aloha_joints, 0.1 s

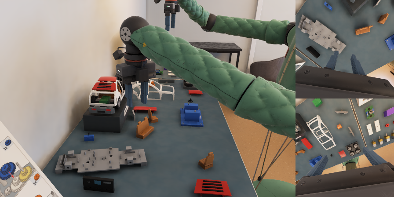R joints 92 27 -65 99 -84 115 -106, 739 -35 1187, 0 0 -100, 0 -100 0, 110. L joints 54 77 -37 101 85 -109 -20, 675 642 1036, -1 -1 -100, -64 -77 1, 40. Torso joints 604. Camera 418 1312 1336, 29 -88 -38, -95 -32 1
[0.950, 1.335, -0.647, 1.757, 1.492, -1.901, -0.355, 0.36, 1.597, 0.475, -1.126, 1.733, -1.474, 2.014, -1.858, 1.00, 0.604]

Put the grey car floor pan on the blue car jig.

[0.966, 1.296, -0.672, 1.643, 1.429, -1.881, -0.603, 0.29, 1.596, 0.476, -1.126, 1.734, -1.474, 2.013, -1.858, 1.00, 0.605]
